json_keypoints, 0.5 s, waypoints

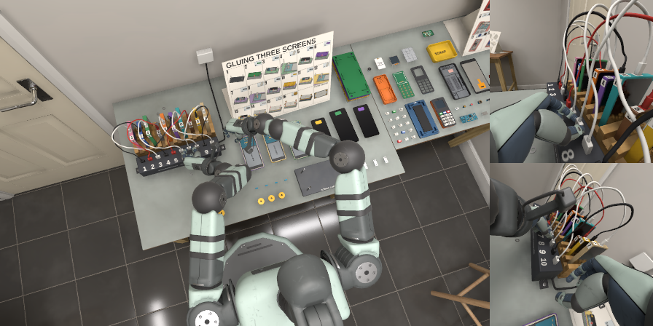R 594 0 116, -12 13 -98, 74 67 0, 12, tips 13 22 105, 13 57 105, 5 37 62, -8 34 55. L 605 165 83, 81 2 -58, 4 -100 2, 3, tips 13 -29 104, 14 -50 105, 6 -38 52, -8 -36 47. Base. Camera 198 94 1253, 25 -9 -96, -28 -96 2
{"right": {"points": [608.5, -16.2, 234.4, 582.5, -11.1, 116.2, 606.4, 10.6, 116.3], "thumb": [12.7, 21.9, 104.6], "index": [12.6, 56.7, 105.0], "middle": [5.3, 36.9, 61.9], "ring": [-8.2, 33.9, 55.2]}, "left": {"points": [507.3, 162.3, 152.0, 605.6, 153.6, 82.8, 604.6, 176.4, 82.3], "thumb": [13.0, -28.6, 104.5], "index": [13.6, -50.0, 104.8], "middle": [5.6, -38.0, 52.4], "ring": [-8.2, -36.0, 47.0]}, "base": [0.0, 0.0, 0.000]}

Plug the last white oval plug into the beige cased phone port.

{"right": {"points": [609.5, -16.2, 233.8, 583.4, -11.2, 115.6, 607.4, 10.6, 115.7], "thumb": [12.6, 21.2, 104.6], "index": [12.9, 57.2, 104.9], "middle": [5.1, 37.2, 61.3], "ring": [-8.2, 33.9, 55.3]}, "left": {"points": [508.2, 162.5, 143.2, 605.7, 154.8, 72.9, 604.9, 174.8, 72.4], "thumb": [16.2, -63.5, 85.2], "index": [20.4, -17.4, 84.8], "middle": [5.5, -38.0, 52.3]}, "base": [0.0, 0.0, -0.001]}
